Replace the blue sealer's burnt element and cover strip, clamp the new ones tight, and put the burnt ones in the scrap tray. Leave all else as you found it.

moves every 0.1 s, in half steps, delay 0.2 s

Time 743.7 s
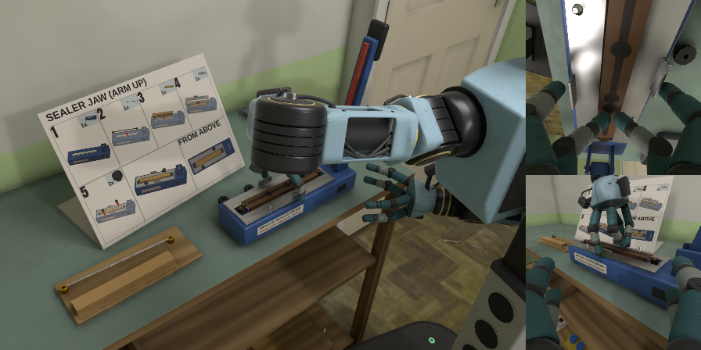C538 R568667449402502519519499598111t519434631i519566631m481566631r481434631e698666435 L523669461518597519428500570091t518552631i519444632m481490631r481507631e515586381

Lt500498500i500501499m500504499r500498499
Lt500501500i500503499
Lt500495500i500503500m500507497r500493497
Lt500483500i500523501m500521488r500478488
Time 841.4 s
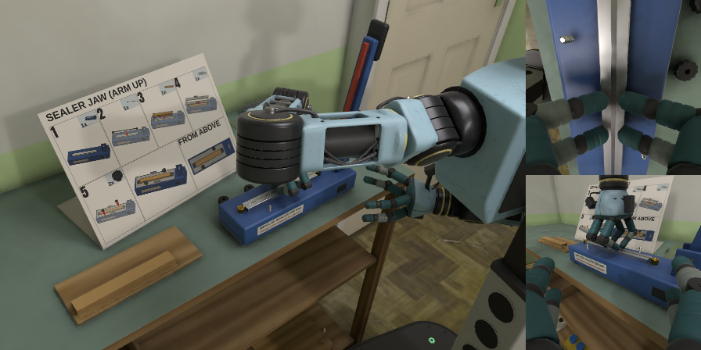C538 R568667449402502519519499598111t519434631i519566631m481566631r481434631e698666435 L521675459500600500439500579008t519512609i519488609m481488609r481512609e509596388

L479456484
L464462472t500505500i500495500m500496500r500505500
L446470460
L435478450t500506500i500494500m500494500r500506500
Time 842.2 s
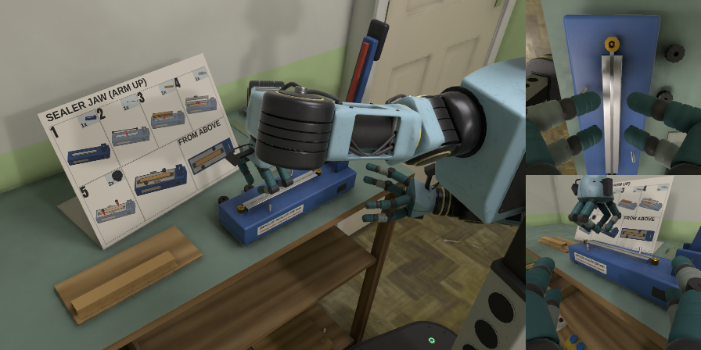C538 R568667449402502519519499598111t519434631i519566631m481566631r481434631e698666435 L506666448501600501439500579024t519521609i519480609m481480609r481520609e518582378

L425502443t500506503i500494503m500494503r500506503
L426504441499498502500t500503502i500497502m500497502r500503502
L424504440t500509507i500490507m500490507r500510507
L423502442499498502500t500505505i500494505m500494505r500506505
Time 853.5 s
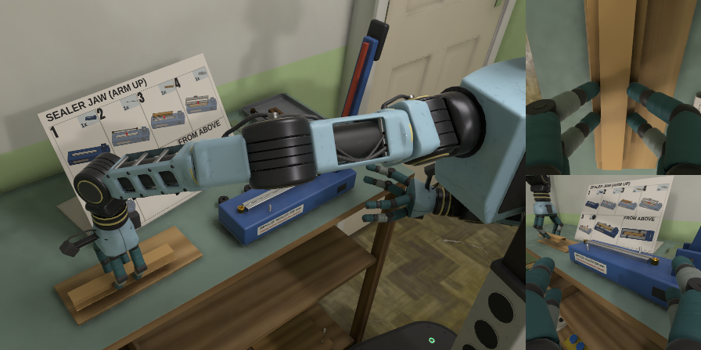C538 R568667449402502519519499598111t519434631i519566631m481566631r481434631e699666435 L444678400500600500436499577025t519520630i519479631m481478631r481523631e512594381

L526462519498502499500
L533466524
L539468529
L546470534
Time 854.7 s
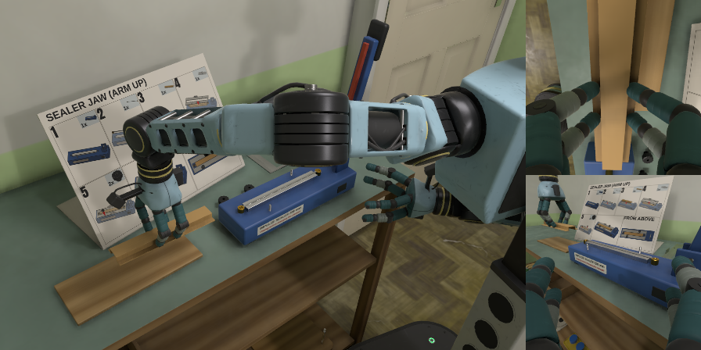C538 R568667449402502519519499598111t519434631i519566631m481566631r481434631e698666435 L463664414500600499437500578025t519520630i519479631m481478631r481523631e521580375

L558500547
L560500546
L561500544
L561498544
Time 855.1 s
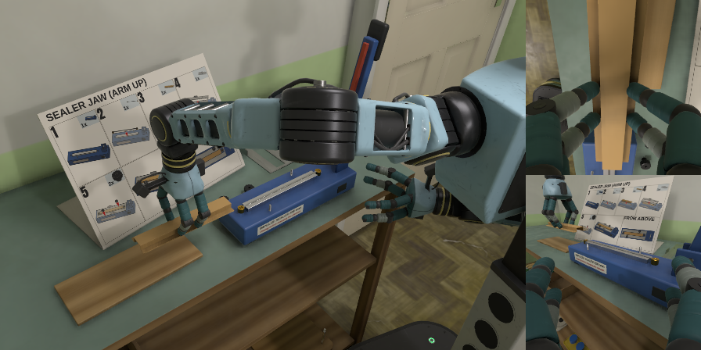C538 R568667449402502519519499598111t519434631i519566631m481566631r481434631e698666435 L472663422500600499437500578025t519520630i519479631m481478631r481523631e523578374

L561496544
L561496544
L561498544
L561498544
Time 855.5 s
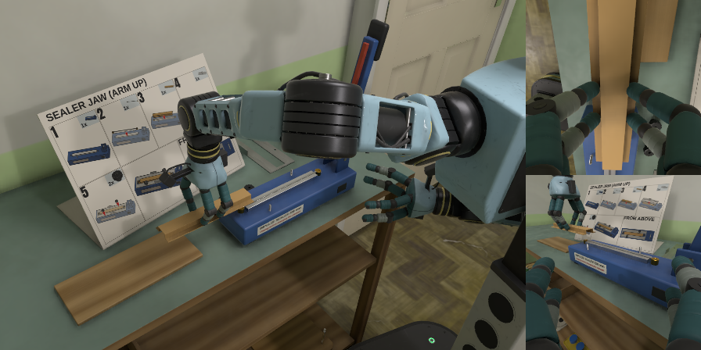C538 R568667449402502519519499598111t519434631i519566631m481566631r481434631e698666435 L482663429500600499437500578025t519520630i519479631m481478631r481523631e524576374

L561498544
L561498544e490510507
L559498543
L555498543
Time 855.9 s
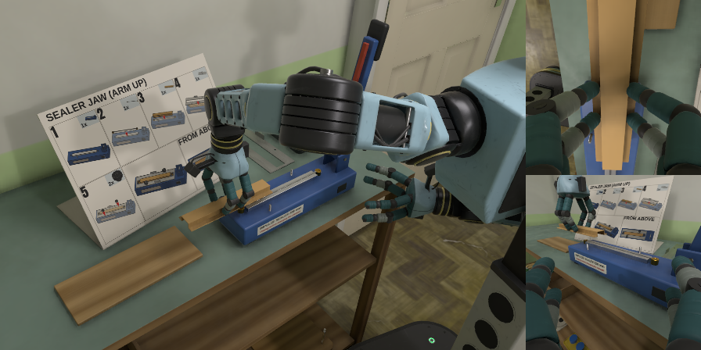C538 R568667449402502519519499598111t519434631i519566631m481566631r481434631e698666435 L492663437500600499437500578025t519520630i519479631m481478631r481523631e523575375

L554498540
L554500540
L556500541t500490497r500484495
L556502541
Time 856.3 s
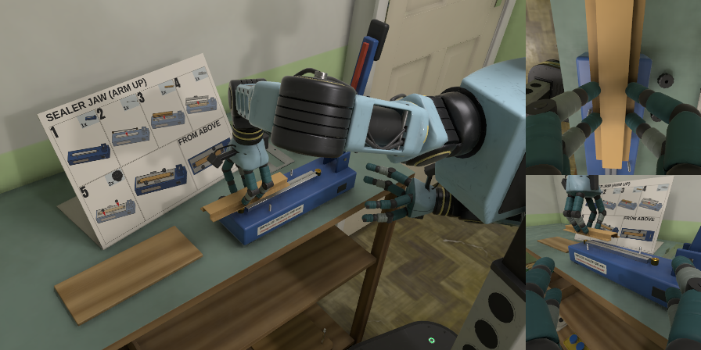C538 R568667449402502519519499598111t519434631i519566631m481566631r481434631e698666435 L502663444500600499437500578022t519519629i519481630m481481630r481519630e521577377

L553502538
L549504536
L546504534
L542508533
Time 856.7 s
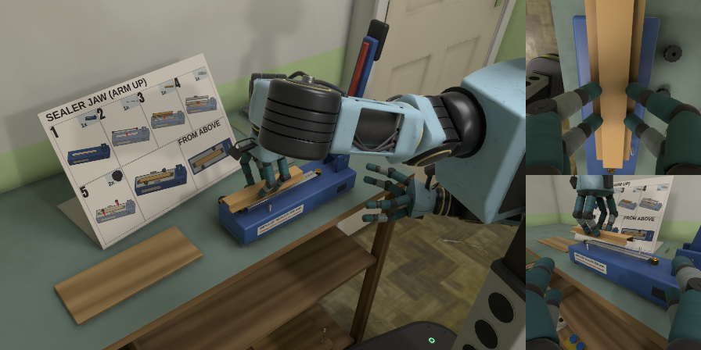C538 R568667449402502519519499598111t519434631i519566631m481566631r481434631e698666435 L511663451500600499437500578022t519519630i519481630m481481630r481519630e517580380

L536514528
L528522524
L519518516
L512510508
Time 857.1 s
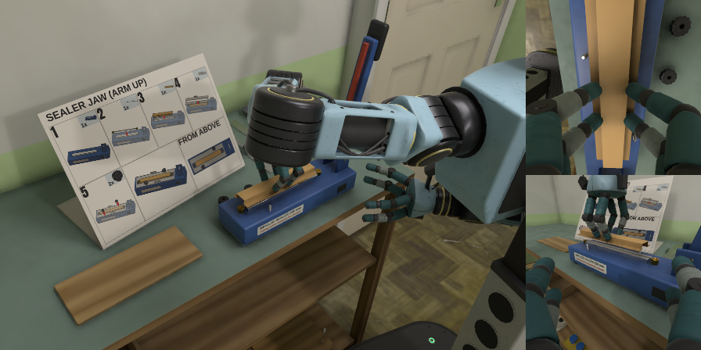C538 R568667449402502519519499598111t519434631i519566631m481566631r481434631e698666435 L518665456500600499437500578022t519519630i519481630m481481630r481519630e513586384

hold
hold
hold
hold
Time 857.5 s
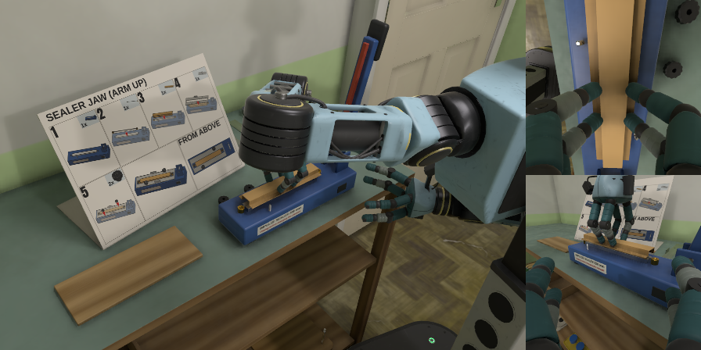C538 R568667449402502519519499598111t519434631i519566631m481566631r481434631e698666435 L520667458500600500437500578022t519519630i519481630m481481630r481519630e511589386

L500500500
L498502499501502498500
L499504497
L499504497503502499500
L499504497503502499500
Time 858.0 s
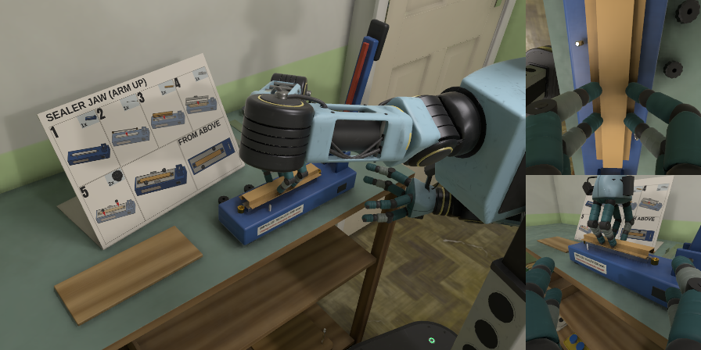C538 R568667449402502519519499598111t519434631i519566631m481566631r481434631e698666435 L520668458501600500438501578022t519519630i519481630m481481630r481519630e511589386

hold
L501502498
hold
hold
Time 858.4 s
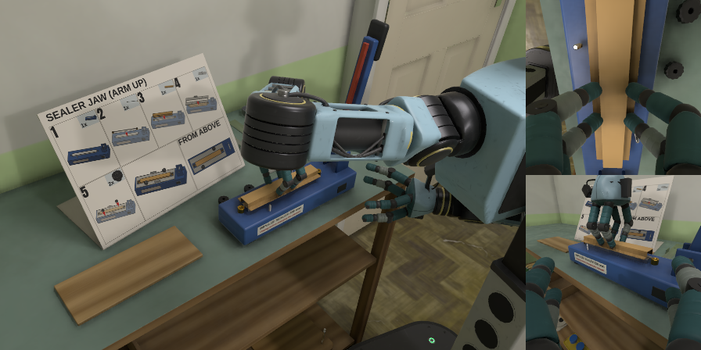C538 R568667449402502519519499598111t519434631i519566631m481566631r481434631e698666435 L519668458502600501438500579022t519519630i519481630m481481630r481519630e511588386

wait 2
L504500502
L504502502
L504502502
L504502500
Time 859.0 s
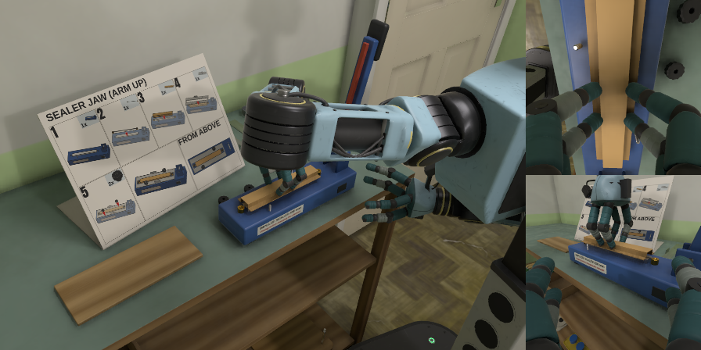C538 R568667449402502519519499598111t519434631i519566631m481566631r481434631e698666435 L520669458502600501438500579022t519519630i519481630m481481630r481519630e511588386

L504502500
L503502499t500489496i500517494r500484494
L502504501
L502504501
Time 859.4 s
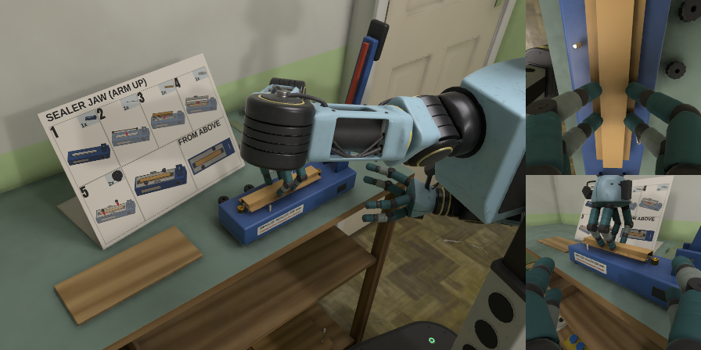C538 R568667449402502519519499598111t519434631i519566631m481566631r481434631e698666435 L520669458502600501438500579022t519519630i519481630m481481630r481519630e511588386

L502504501
L503504499
L503504499
L503504499
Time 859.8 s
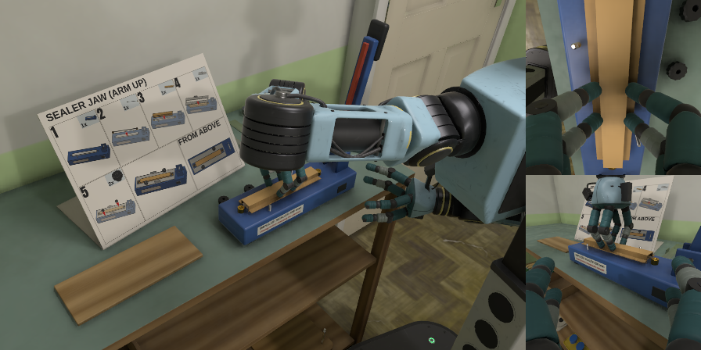C538 R568667449402502519519499598111t519434631i519566631m481566631r481434631e698666435 L520670458502600501438500579021t519519629i519481630m481481630r481519630e511589386

hold
L502504501
hold
L502502501
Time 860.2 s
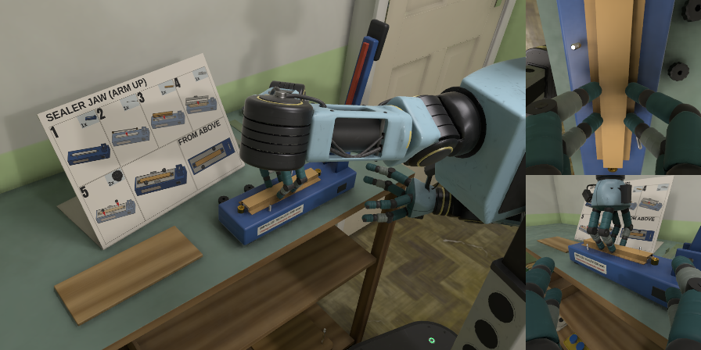C538 R568667449402502519519499598111t519434631i519566631m481566631r481434631e698666435 L520671458502600501438500579021t519519629i519481630m481481630r481519630e511589386

L503502499
L501502498
L501502498
hold
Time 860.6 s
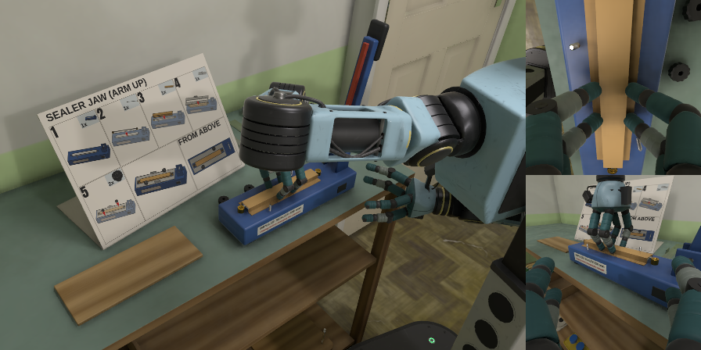C538 R568667449402502519519499598111t519434631i519566631m481566631r481434631e698666435 L520672458502600501438500579021t519519629i519481630m481481630r481519630e511589387

L502498501
hold
hold
hold
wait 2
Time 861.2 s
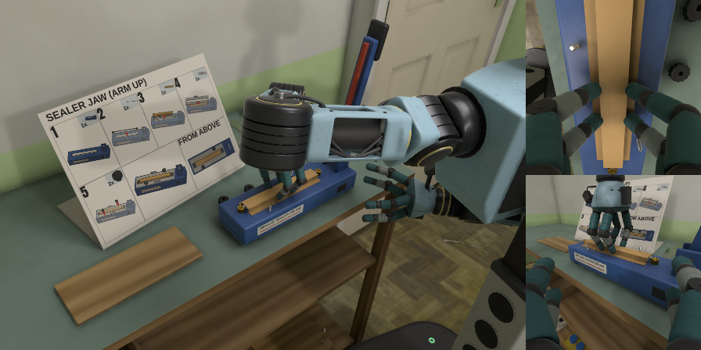C538 R568667449402502519519499598111t519434631i519566631m481566631r481434631e698666435 L520672458502600501438500579021t519519629i519481630m481481630r481519630e511589387

L503500499t500491497i500514495m500513495r500487495
Lt500497499i500505498m500505498r500495498
Lt500501500i500499500m500499500r500501500
Lt500503500i500497500m500497500r500503500
Lt500505500i500495500m500495500r500505500
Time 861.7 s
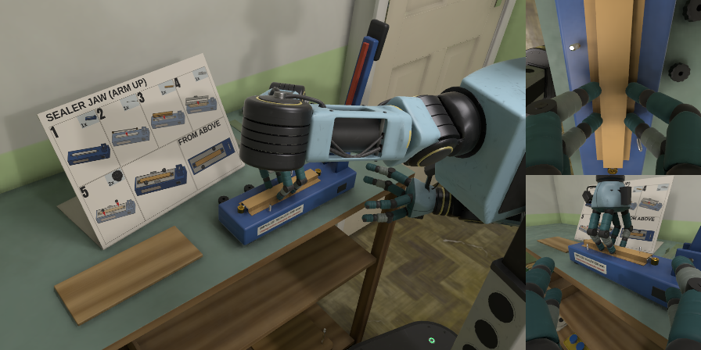C538 R568667449402502519519499598111t519434631i519566631m481566631r481434631e698666435 L520672458502600501438500579023t519520629i519481630m481481630r481520630e511589386

Lt500507501i500492500m500492500r500507500
Li500494500
hold
Lm500499501
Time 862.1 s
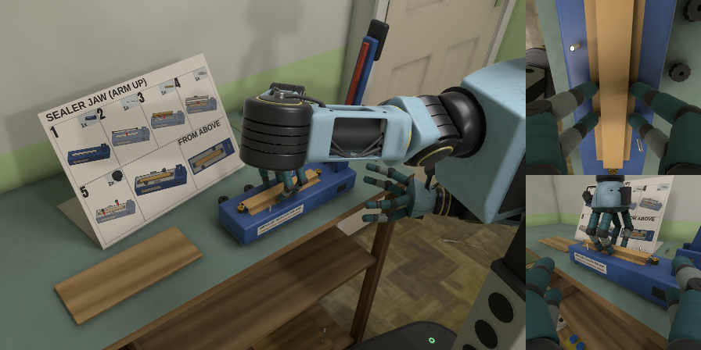C538 R568667449402502519519499598111t519434631i519566631m481566631r481434631e698666435 L520672458502600501438500579035t519526630i519475631m481475630r481525631e511589386

L502498501m500500501
L502496501
L502492501
L502488501
L502484501
L502480501i500500501
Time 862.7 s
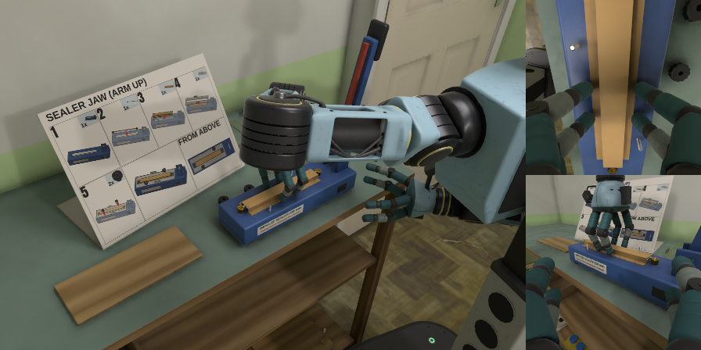C538 R568667449402502519519499598111t519434631i519566631m481566631r481434631e698666435 L520671458502600501438500579039t519528631i519472631m481472631r481528631e511589386

L502482501
hold
hold
hold
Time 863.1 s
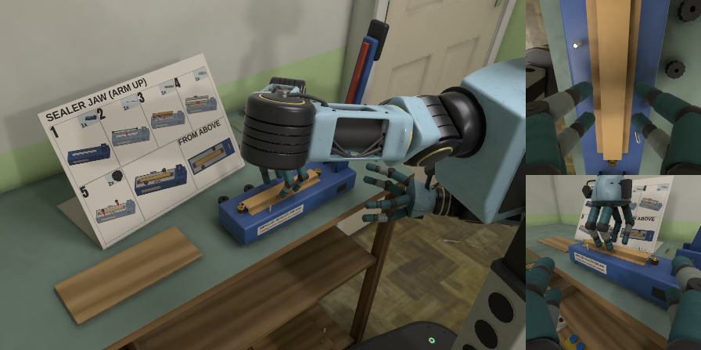C538 R568667449402502519519499598111t519434631i519566631m481566631r481434631e698666435 L520669458502600501438500579039t519528631i519472631m481472631r481528631e511588386

L500492509501492498500t500501501i500499500m500499500r500501501
L500484520503484497500t500502501i500498500m500498500r500502501
L500478529504476495500
L500476533506472496500t500502500i500498500m500498500
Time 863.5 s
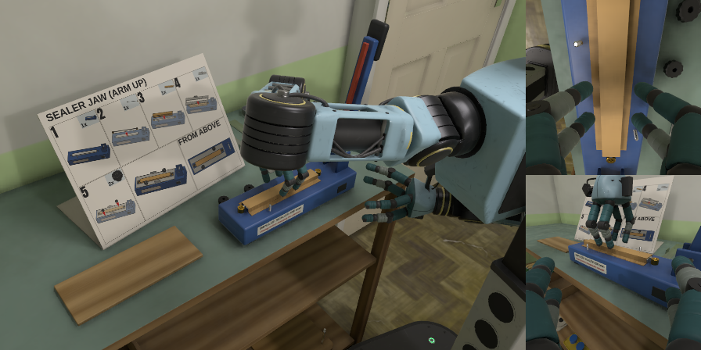C538 R568667449402502519519499598111t519434631i519566631m481566631r481434631e698666435 L520667459502600501437500577040t519528631i519472631m481472631r481528631e511588386

L500478533504470495500r500501500
L499480535506468496500i500498500m500498500r500502500
L497484536506468496500t500501500
L496488538506466496500t500501500i500498500m500498500
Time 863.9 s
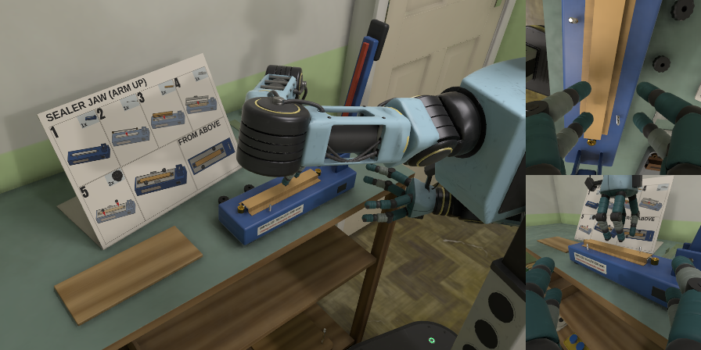C538 R568667449402502519519499598111t519434631i519566631m481566631r481434631e698666435 L519663465504600505423500564044t519531631i519470631m481470631r481530632e509592388

L493490539505466498500
L492494540505464498500t500502500i500498500m500498500r500502500
L491496542506464501500
L491498542507464499500t500502500i500498500m500498500
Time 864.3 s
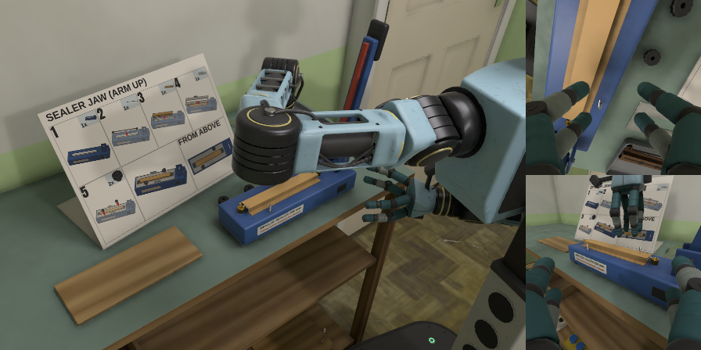C538 R568667449402502519519499598111t519434631i519566631m481566631r481434631e698666435 L518662471505600509413500550047t519531631i519469631m481469631r481531631e508597390

L491496544507462499500
L491496544507462499500t500501500i500498500r500502500
L491498544506460501500t500501500m500499500
L489498543504460500500t500502500i500498500m500498500r500502500
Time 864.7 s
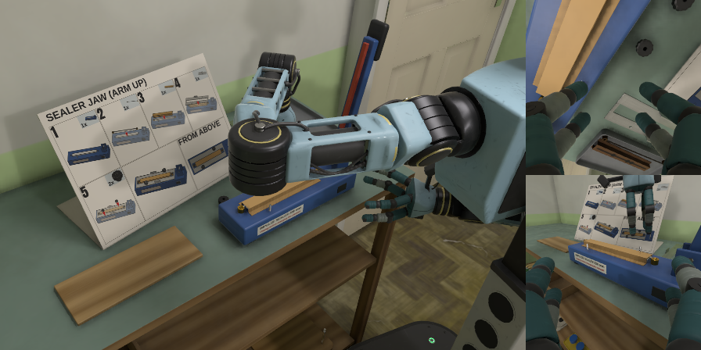C538 R568667449402502519519499598111t519434631i519566631m481566631r481434631e698666435 L516661478504599513404499530050t519533631i519467631m481467631r481533631e506605394

L490496546505460498500
L489496548507460499500t500502500i500498500m500498500r500502500
L491496549506460501500
L492498549506460501500t500504500i500496500m500495500r500505500
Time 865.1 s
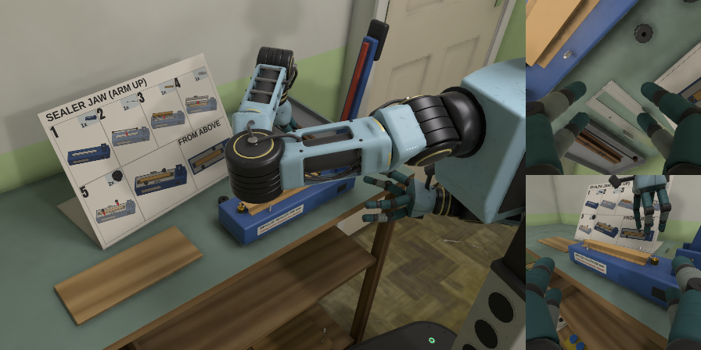C538 R568667449402502519519499598111t519434631i519566631m481566631r481434631e698666435 L514661486501599516400500506053t519535631i519465631m481466631r481534631e505615401

L494500550506460501500m500496500
L495504553507460503500t500505500i500494500m500494500r500506500
L497504554507460503500t500504500i500495500m500495500
L497504554507460503500t500506500i500494500m500494500r500506500
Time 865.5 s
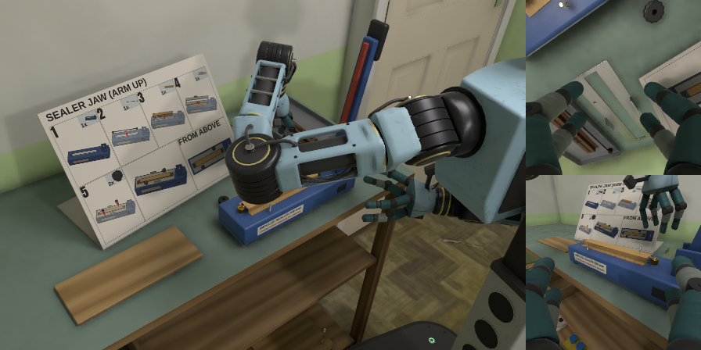C538 R568667450402502519519499598111t519434631i519566631m481566631r481434631e698666435 L512661494497598519402500483060t519538631i519462631m481462631r481538631e505622409

L497508554505462503500t500505500i500495500m500495500r500505500
L496510556505462503500t500506500i500494500m500494500r500506500
L494512555505464503500t500505500i500494500m500494500r500506500
L490512555505464504500t500506500i500494500m500494500r500506500
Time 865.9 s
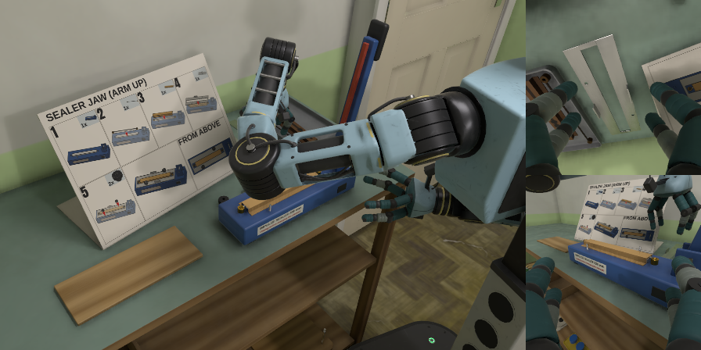C538 R568667450402502519519499598111t519434631i519566631m481566631r481434631e698666435 L511662504491597521408500460072t519545631i519456631m481456631r481544632e507628418

L486514553505466504500t500505500i500494500m500494500r500506500
L482516553503468503500t500506500i500493500m500493500r500507500
L477520555504472502500t500505500
L475526554502474501500t500504500i500495500m500496500r500504500
